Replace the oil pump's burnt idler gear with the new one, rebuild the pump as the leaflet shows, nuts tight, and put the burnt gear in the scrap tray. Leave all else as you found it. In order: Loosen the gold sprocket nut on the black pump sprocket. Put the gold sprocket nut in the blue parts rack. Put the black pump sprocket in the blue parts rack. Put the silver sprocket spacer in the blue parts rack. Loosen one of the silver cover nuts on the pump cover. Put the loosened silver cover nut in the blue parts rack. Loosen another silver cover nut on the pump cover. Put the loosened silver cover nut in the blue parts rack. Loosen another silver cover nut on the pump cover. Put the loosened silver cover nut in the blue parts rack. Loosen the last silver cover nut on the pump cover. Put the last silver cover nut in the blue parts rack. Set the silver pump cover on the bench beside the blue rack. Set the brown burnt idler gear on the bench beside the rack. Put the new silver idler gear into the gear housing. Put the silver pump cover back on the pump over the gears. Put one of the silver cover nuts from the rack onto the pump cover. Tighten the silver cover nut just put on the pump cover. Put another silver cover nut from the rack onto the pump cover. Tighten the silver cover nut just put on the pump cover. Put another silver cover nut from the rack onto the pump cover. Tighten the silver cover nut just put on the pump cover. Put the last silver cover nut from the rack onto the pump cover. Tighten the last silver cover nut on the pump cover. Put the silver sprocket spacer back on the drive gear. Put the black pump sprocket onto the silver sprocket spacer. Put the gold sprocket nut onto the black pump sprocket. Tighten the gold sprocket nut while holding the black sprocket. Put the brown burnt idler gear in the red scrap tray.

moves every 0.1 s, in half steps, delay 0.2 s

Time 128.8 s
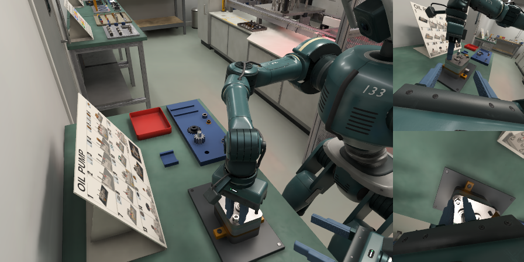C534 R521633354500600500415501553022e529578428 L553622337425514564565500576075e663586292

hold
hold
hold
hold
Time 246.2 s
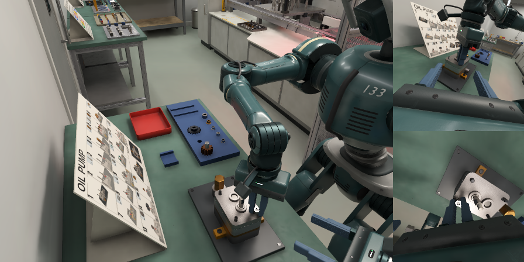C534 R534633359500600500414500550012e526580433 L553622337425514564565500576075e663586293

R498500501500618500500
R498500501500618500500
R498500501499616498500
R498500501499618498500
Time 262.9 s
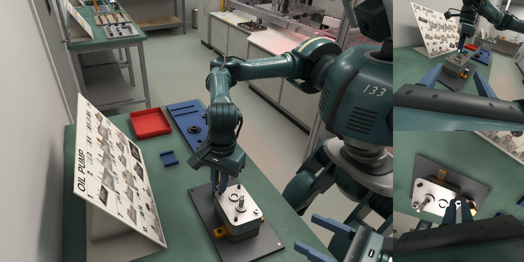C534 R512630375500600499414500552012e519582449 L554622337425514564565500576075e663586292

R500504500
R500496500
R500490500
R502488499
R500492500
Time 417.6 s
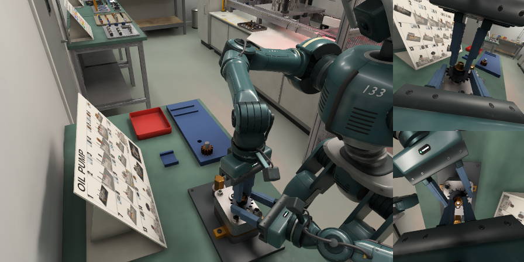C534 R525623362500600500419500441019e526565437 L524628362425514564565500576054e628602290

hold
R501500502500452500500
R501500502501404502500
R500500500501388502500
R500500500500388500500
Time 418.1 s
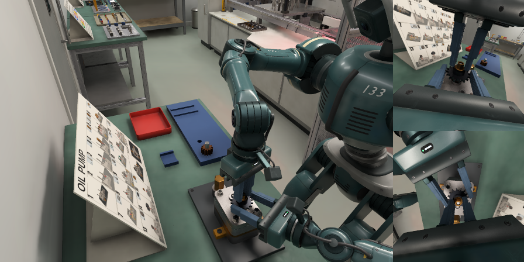C534 R525623362500600500428500430019e526566437 L524628362425514564565500576054e628602290

R500500500500388500500
R500500500501388502500
R500500500499388503500
R500500500498388501500
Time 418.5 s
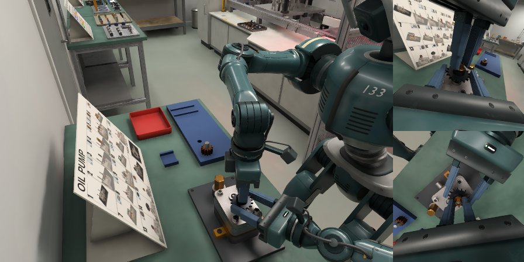C534 R525623362500600500506500400019e525568437 L524628362425514564565500576054e628602290

R498500501500388500500
R498500501501386502500
R500502500500386500500
R500500500500388500500
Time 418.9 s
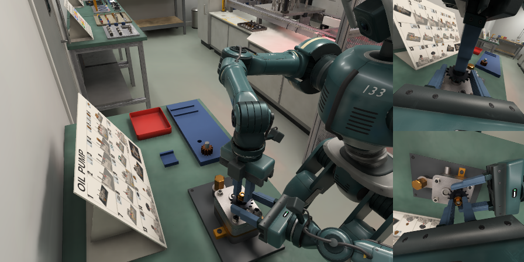C534 R525623362500600500580500440019e525570437 L524628362425514564565500576054e628602290

R500500500498388501500
R502500499498388501500
R500500500501390502500
R500500500501388502500
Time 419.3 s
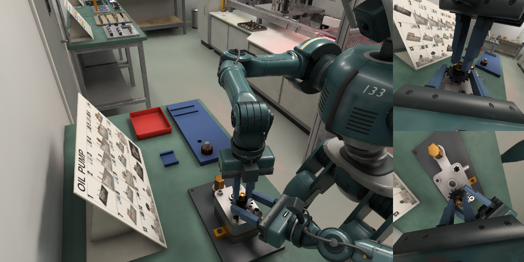C534 R525623362500600500597500522019e525572437 L524628362425514564565500576054e628602290

R500500500500386500500
R500500500500388500500
R500500500500388500500
R500500500498388501500
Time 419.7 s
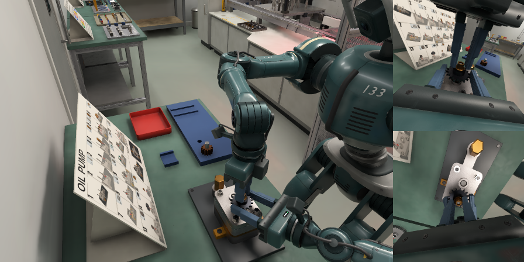C534 R525623362500600500537500593019e524574436 L524628362425514564565500576054e628602290

R500500500498388501500
R500502500501388502500
R500502500501390502500
R500500500500396500500
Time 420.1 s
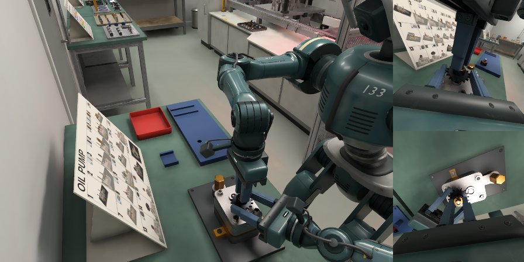C534 R525623362500600499463501593019e524575437 L524628362425514564565500576054e628602290

R498498501500428500500
R500500500500468500487
R500500500500490500500
hold
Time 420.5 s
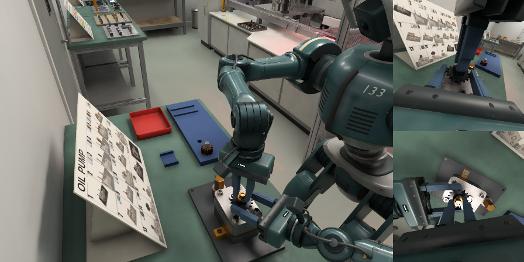C534 R525623362500600500411500545019e524576436 L524628362425514564565500576054e628602290

hold
R500500500500510500500
R500500500500550500500
R500500500500594500500
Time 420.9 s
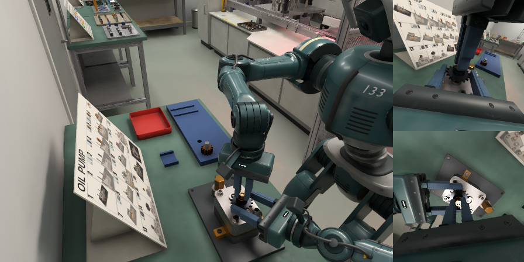C534 R525623362500600500409500541012e524576436 L524628362425514564565500576054e628602290

R500500500500612500500
R500500500500616500500
R500500500500616500500
R500500500500614500500
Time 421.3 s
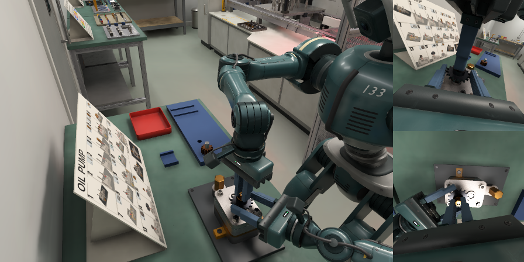C534 R525623362500600500448500585012e524576436 L524628362425514564565500576054e628602290

R500500500499616498500
R500500500499616498500
R500500500500616500500
R500500500500616500500
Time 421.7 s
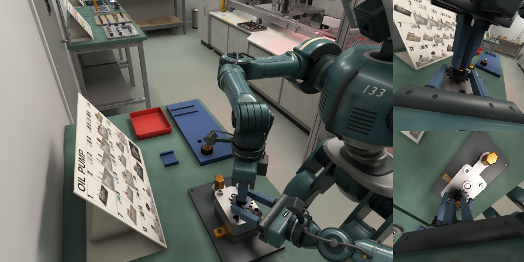C534 R525623362500600500534500594012e524575436 L524628362425514564565500576054e628602290

R500500500499616498500
R500500500499616498500
R500500500502616499500
R500500500502616499500e504484495
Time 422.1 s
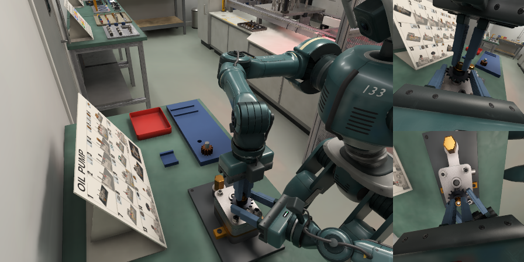C534 R525623362500600500594500533012e524573437 L524628362425514564565500576054e628602290

R500500500500616500500
R500500500500614500500
R500500500499616498500
R500500500499616498500
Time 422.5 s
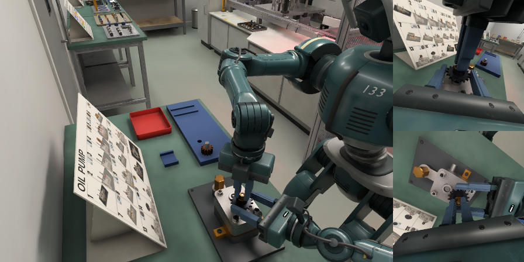C534 R525623362500600500585500447012e525571437 L524628362425514564565500576054e628602290

R500500500500616500500
R499500498502616499500
R500500500499616498500
R500500500500614500500
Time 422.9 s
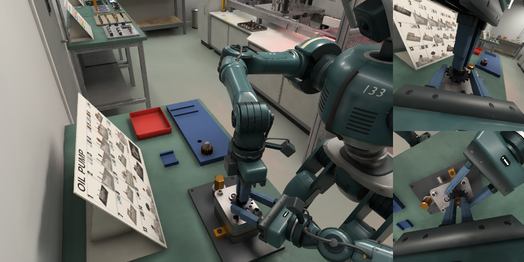C534 R525623362500600500512500401012e525569437 L524628362425514564565500576054e628602290

R500500500500602500500
R500500500500584500510
R500500500499548498507
R499500498499516498500
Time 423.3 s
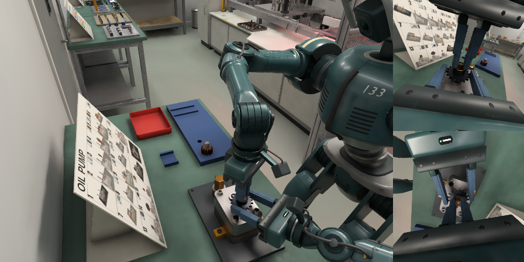C534 R525623362500600500428500431013e526566437 L524628362425514564565500576054e628602290

R500500500
hold
hold
hold
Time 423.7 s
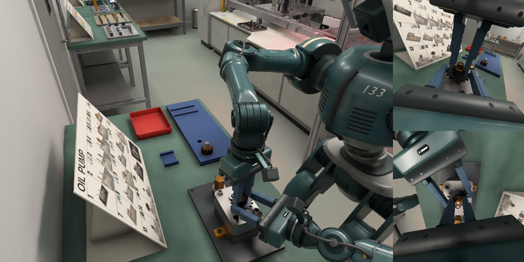C534 R525623362500600499419500442019e526566437 L524628362425514564565500576054e628602290

R500500500501452502500
R500500500501404502500
R500500500500390500500
R500500500500388500500
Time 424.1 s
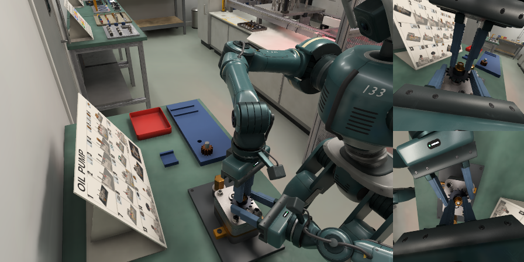C534 R525623362500600500436500423019e526567437 L524628362425514564565500576054e628602290

R500500500501388502500
R500500500499388503500
R500500500498386501500
R498500501500386500500
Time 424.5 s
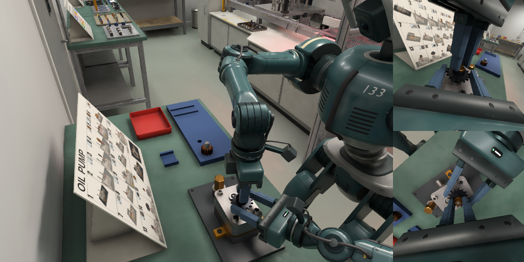C534 R525623362500600500516500401019e525569436 L524628362425514564565500576054e628602290

R500500500501388502500
R502500499501390502500
R500500500500388500500
R498500501500388500500
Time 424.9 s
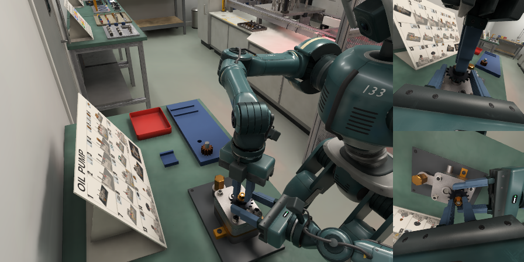C534 R525623362500600500591500458019e525572436 L524628362425514564565500576054e628602290

R498500501498388501500
R500500500498388501500
R500500500500388500500
R500500500501386502500
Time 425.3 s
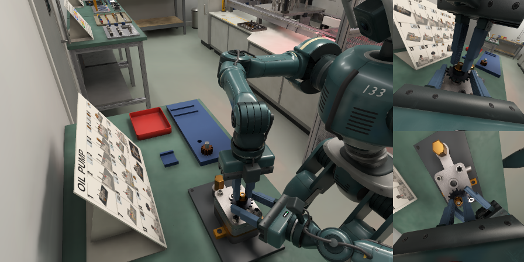C534 R525623362500600500595500532019e525573437 L524628362425514564565500576054e628602290

R500500500501386502500
R500500500500388500500
R500502500500388500500
R500502500500390500500
